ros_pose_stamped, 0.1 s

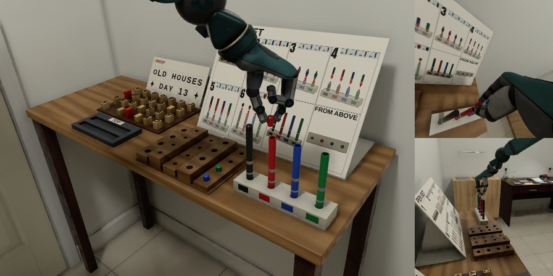R 676 -241 983, 0 0 -100, 92 -39 0, 2, tips 15 34 124, 16 58 126, 6 44 66. Camera 322 -692 1257, 39 78 -48, 88 -48 -7
pose: {position: {x: 0.6764, y: -0.2411, z: 0.9828}, orientation: {x: -0.833, y: -0.553, z: 0.000, w: 0.002}}
gripper: {position: 0.0022}
thumb: {thumb_x: 0.0155, thumb_y: 0.0336, thumb_z: 0.1243}
index: {index_x: 0.0161, index_y: 0.0577, index_z: 0.1257}
middle: {middle_x: 0.0063, middle_y: 0.0439, middle_z: 0.0658}

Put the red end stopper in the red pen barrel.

pose: {position: {x: 0.6753, y: -0.2483, z: 0.9773}, orientation: {x: -0.836, y: -0.549, z: 0.001, w: -0.002}}
gripper: {position: 0.0001}
thumb: {thumb_x: 0.0163, thumb_y: 0.0402, thumb_z: 0.1224}
index: {index_x: 0.0169, index_y: 0.0508, index_z: 0.1237}
middle: {middle_x: 0.0062, middle_y: 0.0438, middle_z: 0.0661}
